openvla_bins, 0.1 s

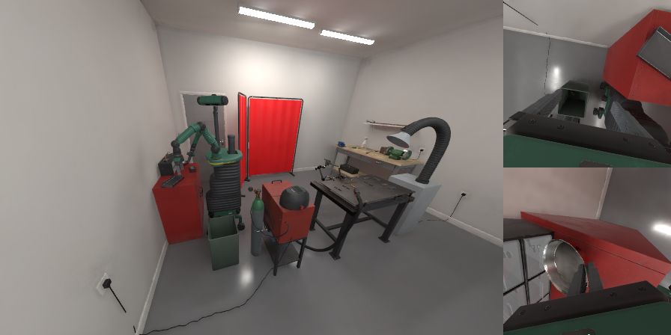R -1015 -100 2220, -33 94 4, 62 18 76, 9. L -677 35 1319, -2 92 39, -23 -38 90, 110. Base. Camera 850, 2 -92 -39

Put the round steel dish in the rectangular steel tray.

129 124 127 128 128 128 0 128 128 128 128 128 128 255 128 128 128
